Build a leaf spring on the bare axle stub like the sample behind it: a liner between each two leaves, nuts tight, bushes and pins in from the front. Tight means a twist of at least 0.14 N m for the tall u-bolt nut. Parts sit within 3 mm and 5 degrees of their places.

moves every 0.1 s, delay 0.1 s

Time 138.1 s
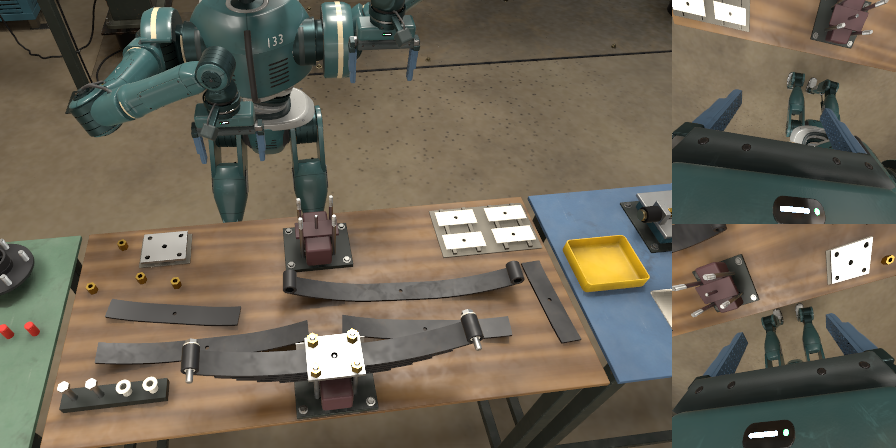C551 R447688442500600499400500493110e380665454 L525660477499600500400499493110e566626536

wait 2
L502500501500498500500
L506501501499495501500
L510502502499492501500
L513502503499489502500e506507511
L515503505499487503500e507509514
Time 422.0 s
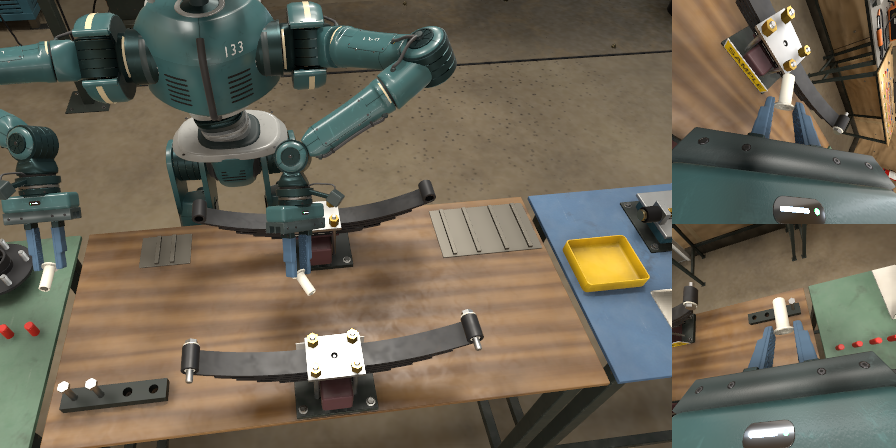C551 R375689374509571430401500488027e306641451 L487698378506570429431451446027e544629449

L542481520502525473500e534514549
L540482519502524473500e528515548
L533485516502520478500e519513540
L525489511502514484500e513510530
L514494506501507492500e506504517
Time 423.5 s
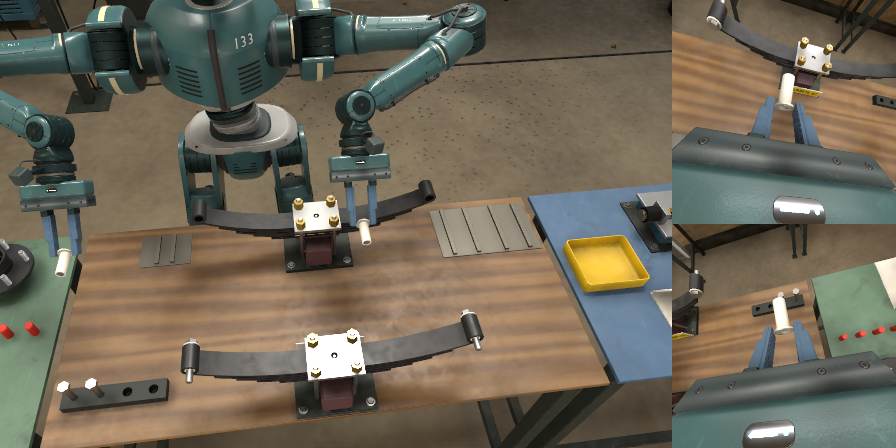C551 R380689383508571430401500488027e311641459 L516688400509571430401500488027e567637485

B454532500
B450535500
B447536501
B446537501
B447537500
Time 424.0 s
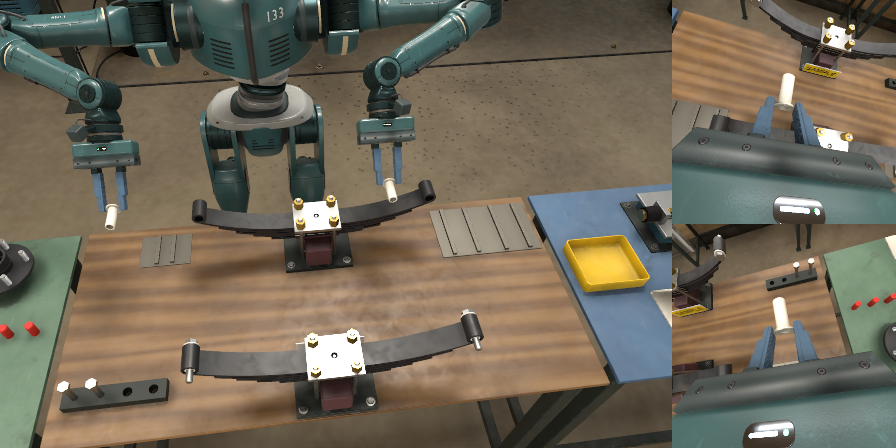C551 R395689411508571430401499488027e325641485 L531688428509571430401500487027e581637512

B449536500
B451534501
B455531501
B460527500
B466523500
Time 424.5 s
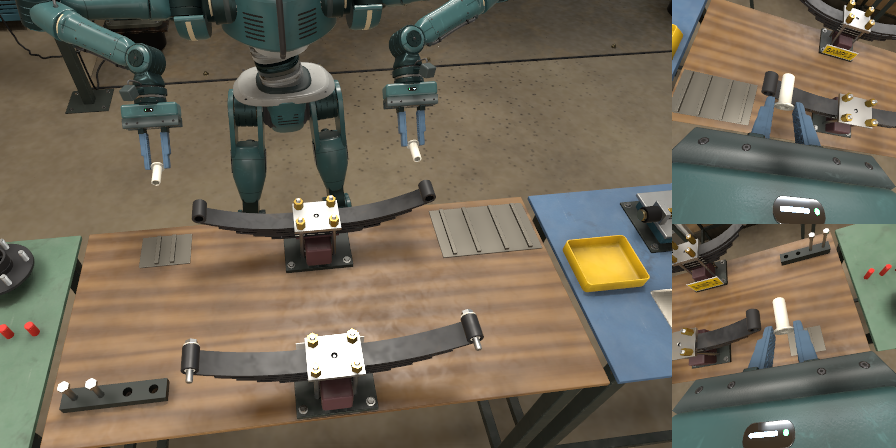C551 R410689439508571430401499488027e340641513 L546688456509570430401500487027e596637541

B473519500
B482513500
B490507500
hold
hold
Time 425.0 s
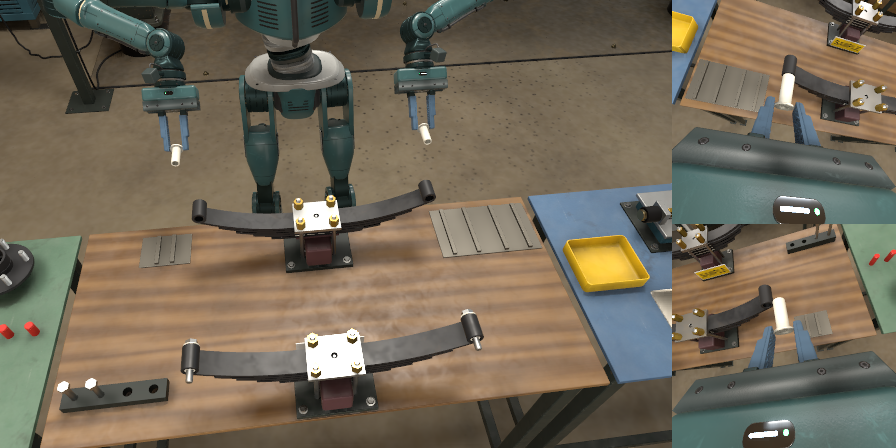C551 R416689450508571430401499488027e347641527 L552688468509570430401500487027e603637555

hold
hold
hold
R505509498 L499509497
R510520494 L498520492
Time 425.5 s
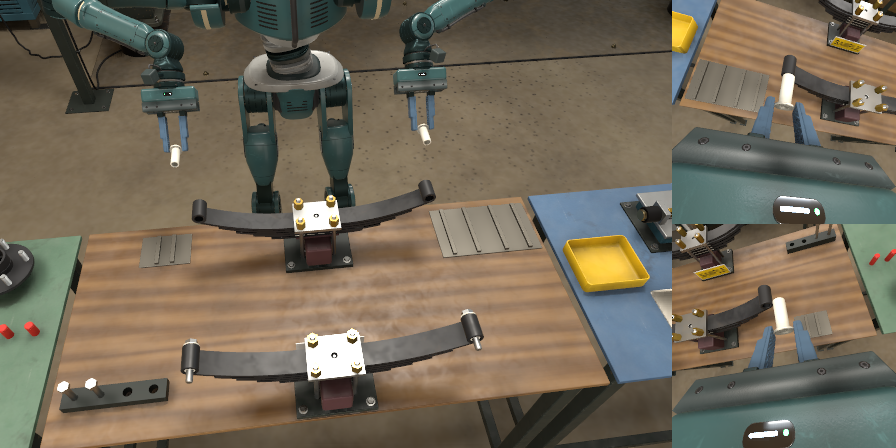C551 R415689450508571430401500488027e347641527 L551688467509570430401500487027e603637555

R515531491501500500500 L497531488499500500500e497512483
R518537489e515508473 L496537486e496516479
R519540490501499500500 L496539486
R518538490 L496537486499501500500
R514529492 L497529489
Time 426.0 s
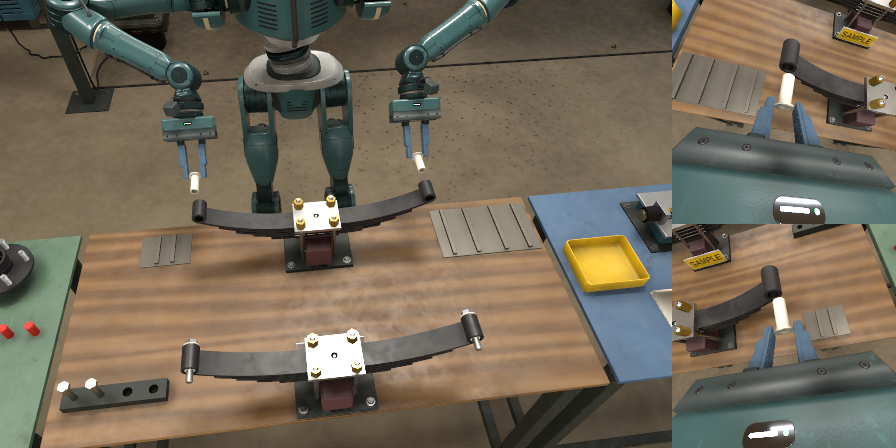C551 R424707445508572431401499487027e354643515 L550705461509570429401500487027e601643546

R511520495501500499500 L498520493
R506510498 L499510497
hold
L500500500
hold
hold
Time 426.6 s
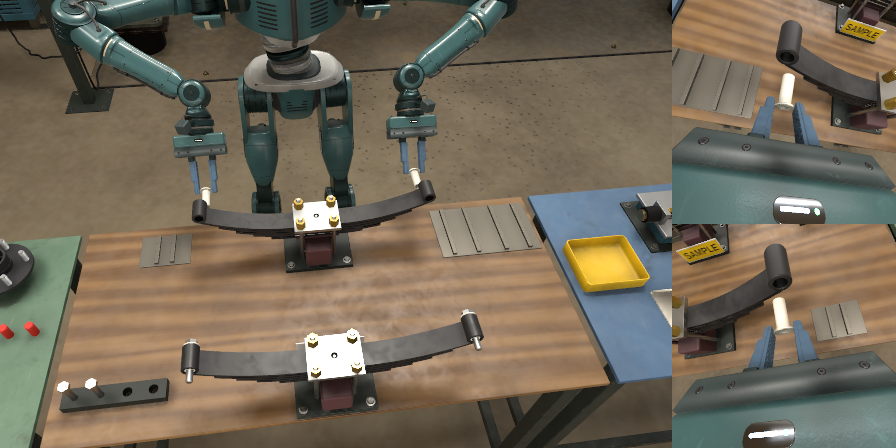C551 R428714443509572432401500487027e359646508 L549713458509569428401500488027e599646541

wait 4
R499500499
hold
R499500500
hold
hold
hold
R499498499499500500500 L501498499
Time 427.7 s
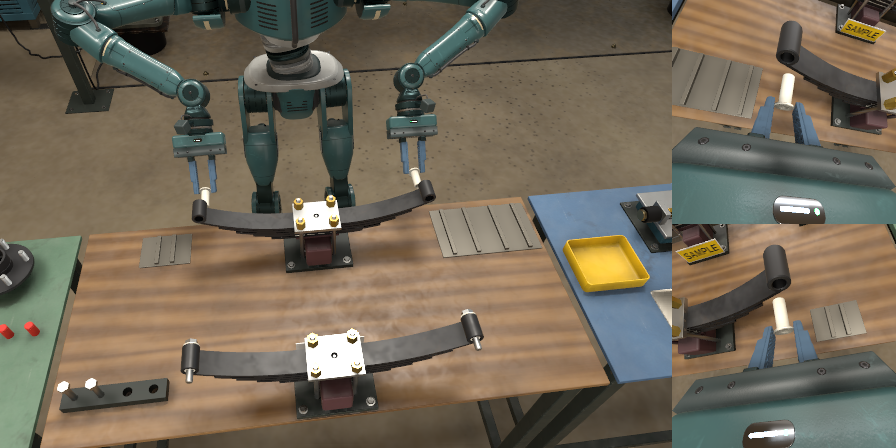C551 R427714443509572432401500487027e359646509 L549713458509569428401500488027e599646541

R498496499 L502496499
R498494498498500500500 L503494499499500500500
R498494498 L503494499
R498494498499500500500 L502495498
R498494499499500500500 L502495498
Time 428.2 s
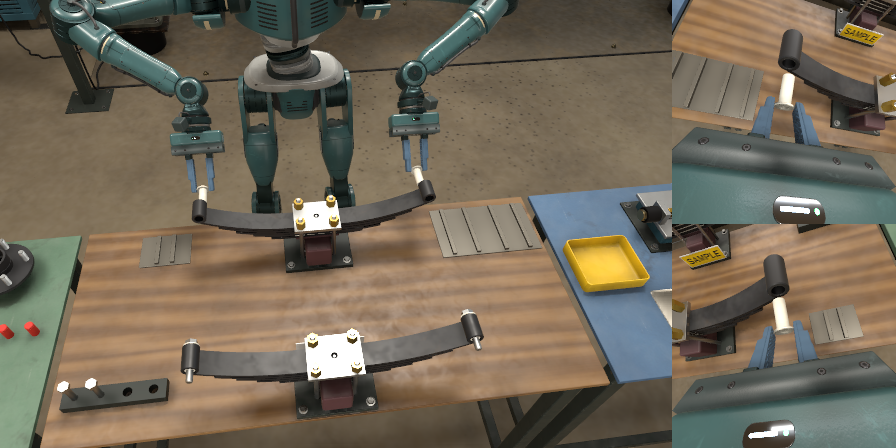C551 R426712442509571430401500487027e358646509 L550710458509569428401500488027e599646542

R498495499498499500500 L503495498
R498495498 L503494499499499500500
R499496497499500500500 L502496498
R500498495 L501498496
R501499494 L501499494
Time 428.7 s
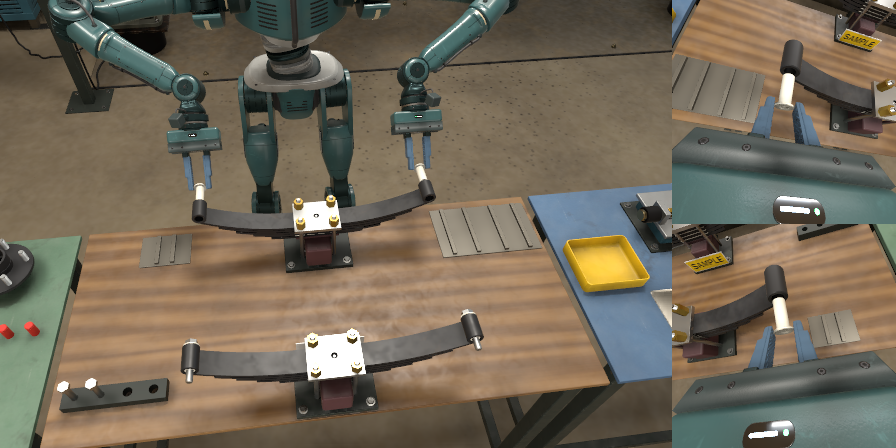C551 R425709441509569429401500487027e357646511 L551708457510568427401500487027e600645543

R501500494 L501500494
R500500495 L501500495
R500500495 L501500495
R501500494 L501500494
R501500494 L501500493
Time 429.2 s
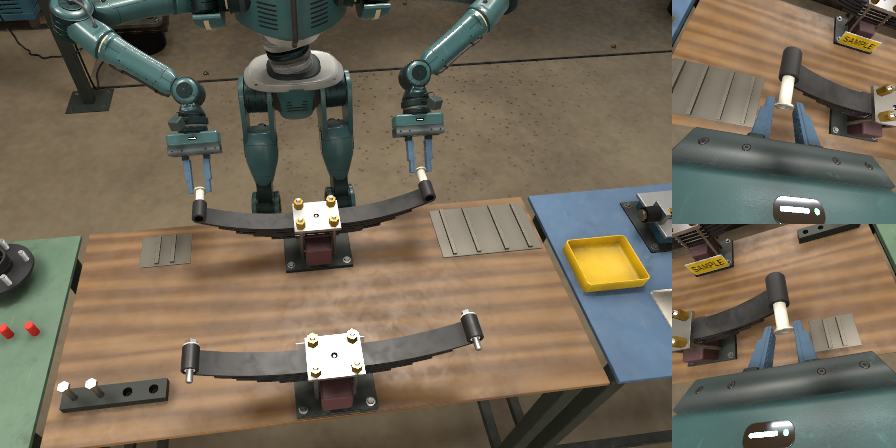C551 R426709438510569429401500486027e358645510 L552708454509568427401500487027e599645541

R501500494 L501500494
R501500494 L501500494
R501500494 L501500494
R501500495 L501500494e497497495
R501500495 L501500495e497495496
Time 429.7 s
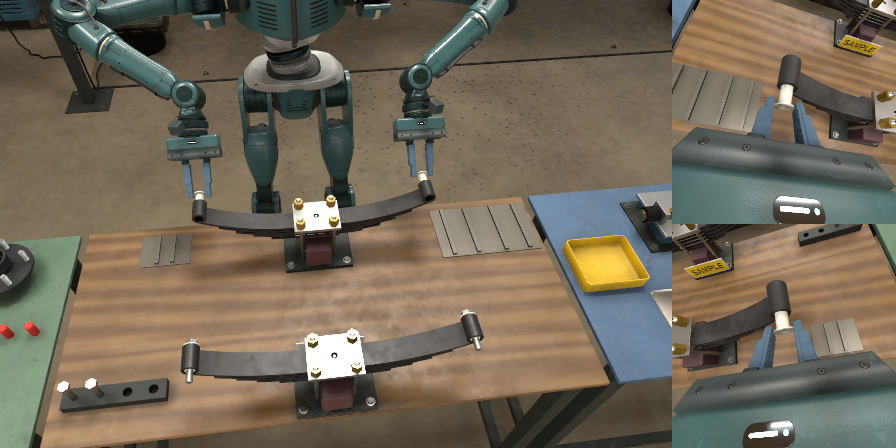C551 R426709435509569428401500487027e359645508 L552708450509568427401500487027e598645539

R500500495 L501500495e498496497
R500500494 L501500494e498501496
R501500494 L501500494e498501496
L501501496
hold
